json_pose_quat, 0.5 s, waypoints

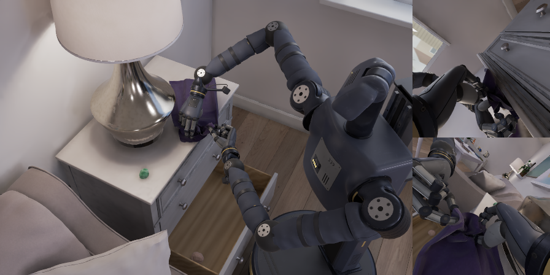R 419 -430 762, 21 21 -95, 54 79 29, 32, tips 15 23 124, 23 70 125, 6 70 125, -10 40 66, -21 39 60. L 340 -413 773, 50 -86 5, 85 50 18, 0, tips 13 -40 125, 24 -48 125, 6 -50 127, -10 -43 56, -22 -42 51. Camera 692 661 2007, -19 -63 -75, -96 28 1
{"right": {"position": [0.419, -0.430, 0.762], "rotation": [0.069, 0.297, 0.943, 0.134], "gripper": 0.032, "thumb": [0.015, 0.023, 0.124], "index": [0.023, 0.070, 0.125], "middle": [0.006, 0.070, 0.125], "ring": [-0.010, 0.040, 0.066], "little": [-0.021, 0.039, 0.060]}, "left": {"position": [0.340, -0.413, 0.773], "rotation": [0.659, 0.396, 0.562, -0.305], "gripper": 0.000, "thumb": [0.013, -0.040, 0.125], "index": [0.024, -0.048, 0.125], "middle": [0.006, -0.050, 0.127], "ring": [-0.010, -0.043, 0.056], "little": [-0.022, -0.042, 0.051]}}

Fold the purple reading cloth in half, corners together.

{"right": {"position": [0.419, -0.431, 0.759], "rotation": [0.069, 0.297, 0.943, 0.135], "gripper": 0.036, "thumb": [0.015, 0.019, 0.125], "index": [0.024, 0.070, 0.125], "middle": [0.006, 0.069, 0.125]}, "left": {"position": [0.340, -0.413, 0.772], "rotation": [0.658, 0.396, 0.563, -0.306], "gripper": 0.045, "thumb": [0.016, -0.015, 0.124], "index": [0.023, -0.078, 0.125], "middle": [0.006, -0.076, 0.125], "ring": [-0.010, -0.041, 0.065], "little": [-0.022, -0.039, 0.056]}}
